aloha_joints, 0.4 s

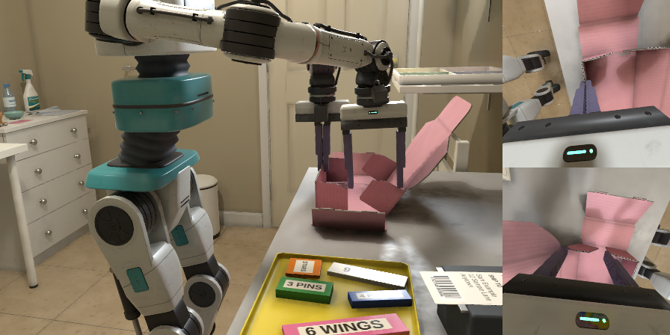R joints 80 21 -93 74 80 -79 -35, 549 -106 79, 6 0 -100, -100 2 -6, 89. L joints 80 23 -98 99 78 -79 -14, 427 62 66, 2 0 -100, 100 -3 2, 2. Torso joints 390. Base. Camera 508 -1043 361, -23 94 -26, 97 23 -4
[1.399, 0.402, -1.714, 1.720, 1.361, -1.387, -0.245, 0.02, 1.400, 0.367, -1.618, 1.292, 1.397, -1.387, -0.603, 0.70, 0.390, 0.000, 0.000, 0.000]

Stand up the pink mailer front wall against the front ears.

[1.398, 0.403, -1.709, 1.710, 1.370, -1.385, -0.250, 0.00, 1.395, 0.360, -1.620, 1.281, 1.408, -1.395, -0.617, 0.38, 0.390, 0.000, 0.000, 0.000]
